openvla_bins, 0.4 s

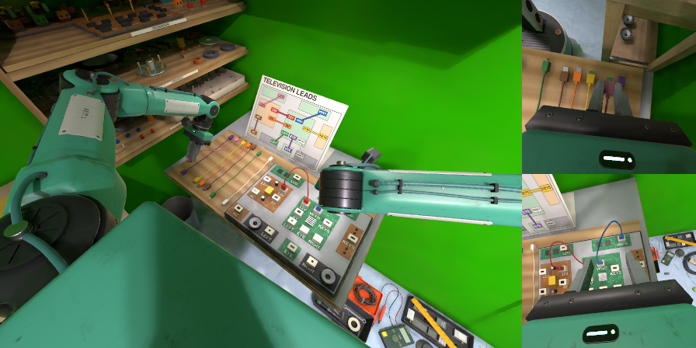R 221 49 558, 39 11 91, 79 47 -39, 55. L -283 -71 842, -38 87 30, -79 -48 39, 17. Base. Head 32 50. Camera 708, 0 -64 -77

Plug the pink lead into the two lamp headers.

128 128 128 128 128 128 128 171 56 128 183 160 101 0 128 128 128 128 128
